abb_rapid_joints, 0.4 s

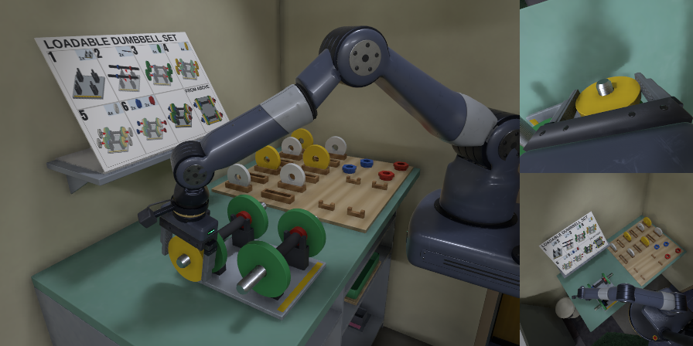R joints -47 66 49 -10 57 -39, 519 440 80, 21 1 -98, 98 0 21, 101. Torso joints 550. Base. Camera 29 863 517, 53 -76 -37, -83 -56 -3
MoveAbsJ [-46.7,66.3,49.2,-10.0,56.8,-38.6], vmax, fine, tool0;
g_MoveTo 101.3;
Set_torso [550.5];
Set_base [0.0,0.0,0.0];

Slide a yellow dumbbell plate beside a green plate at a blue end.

MoveAbsJ [-46.0,64.9,51.6,-10.1,55.6,-39.0], vmax, fine, tool0;
g_MoveTo 92.3;
